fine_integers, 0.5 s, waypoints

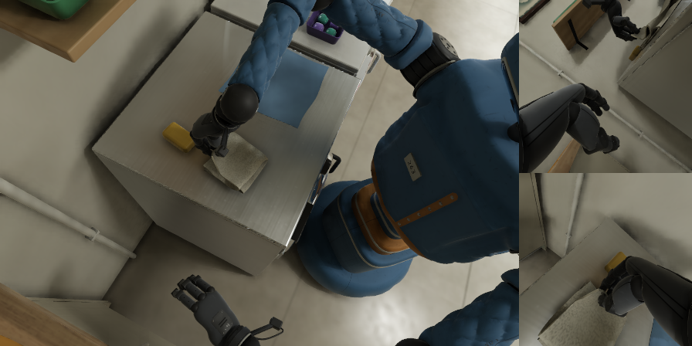R 621 -245 912, -19 18 -97, 70 -66 -26, 1, tips 17 40 122, 24 57 124, 6 57 124, -13 53 121. L 759 60 834, 47 -46 -75, -22 77 -60, 52, tips 17 -12 124, 27 -81 124, 6 -81 124, -16 -81 121. Camera 694 107 1618, -21 -34 -92, -94 32 9
62115,-24518,91234,-26567,-11467,1506,85,1708,3971,12181,2444,5731,12384,560,5682,12358,-1314,5346,12099,75910,5974,83395,-5088,25684,-8084,5212,1696,-1248,12360,2665,-8079,12436,560,-8140,12434,-1564,-8105,12123

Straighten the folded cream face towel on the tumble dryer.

62393,-23445,91803,-26311,-12063,1614,0,1732,4200,12125,2447,5464,12295,560,5620,12324,-1322,5334,12099,75931,5966,83370,-5091,25687,-8073,5190,1700,-1220,12362,2657,-8097,12437,560,-8160,12427,-1591,-8154,12121
